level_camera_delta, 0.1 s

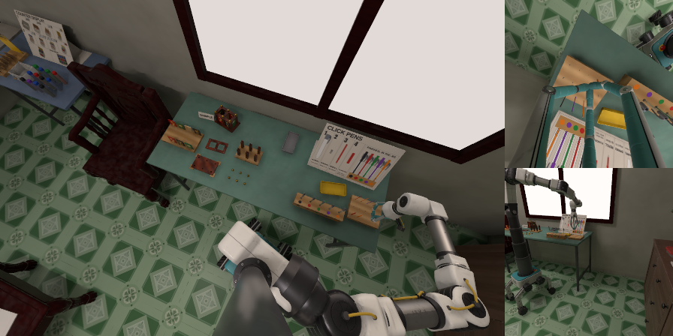R 619 1138 176, -1 100 0, -93 -1 38, 0, tips 0 -5 199, 6 1 199, -2 3 199. Base. Head 39 69. Camera 2039, -1 93 36, 100 1 0

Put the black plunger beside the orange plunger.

R501523500501500499501t500508497i487495495m511492495 B500500500
